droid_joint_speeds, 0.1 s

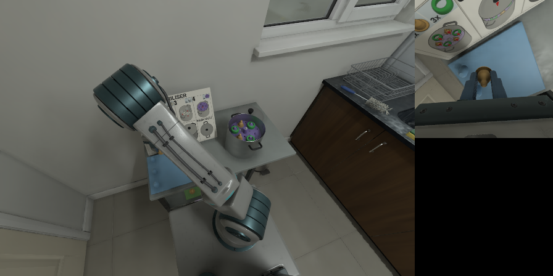R joints -46 41 -25 109 29 36 27, 494 215 103, 0 0 -100, -42 -91 0, 23. Torso joints 557. Base. Head -18 52. Camera -5 127 781, 58 -19 -79, -31 -95 0

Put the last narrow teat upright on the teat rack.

[0.07, -0.24, -0.08, 0.17, -0.09, 0.06, -0.11, 0.90, 0.002, 0.000, 0.000, 0.00, 0.00, 0.00]
